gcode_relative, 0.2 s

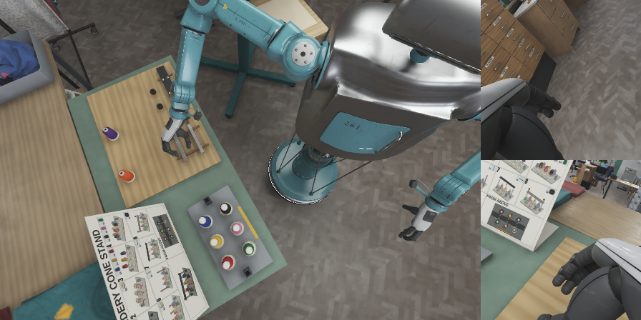R 287 -583 119, 29 31 -91, 75 -66 2, 39, tips 15 20 124, 21 73 125, 4 73 125. L 294 325 -14, 0 0 -100, -100 0 0, 96, tips 15 12 123, 21 -106 124, 4 -106 125. Base. Camera 510 -258 928, -29 -11 -95, -28 96 -3

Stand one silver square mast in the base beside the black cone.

T1 G91 G1 X-28.1 Y-34.8 Z-5.7 A2.1 B-1.1 C-2.2 S38.7
